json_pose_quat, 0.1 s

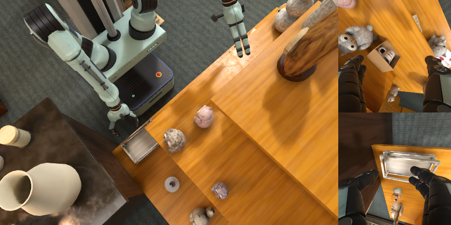R 483 -324 188, 32 -21 -92, 7 98 -20, 80, tips 0 -52 177, 15 51 178, -15 51 178. L 638 314 492, 51 -1 -86, -70 57 -43, 152, tips 0 92 177, 15 -91 178, -15 -91 178. Camera 909 -270 1301, -28 16 -95, 67 74 -7
{"right": {"position": [0.483, -0.324, 0.188], "rotation": [0.166, 0.019, 0.980, -0.105], "gripper": 0.080, "thumb": [0.000, -0.052, 0.177], "index": [0.015, 0.051, 0.178], "middle": [-0.015, 0.051, 0.178]}, "left": {"position": [0.638, 0.314, 0.492], "rotation": [0.231, -0.446, 0.855, -0.129], "gripper": 0.152, "thumb": [0.000, 0.092, 0.177], "index": [0.015, -0.091, 0.178], "middle": [-0.015, -0.091, 0.178]}}

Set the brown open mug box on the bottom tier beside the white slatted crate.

{"right": {"position": [0.484, -0.324, 0.188], "gripper": 0.081, "thumb": [0.000, -0.053, 0.177], "index": [0.015, 0.050, 0.179]}, "left": {"position": [0.645, 0.314, 0.487], "rotation": [0.259, -0.377, 0.881, -0.118]}}
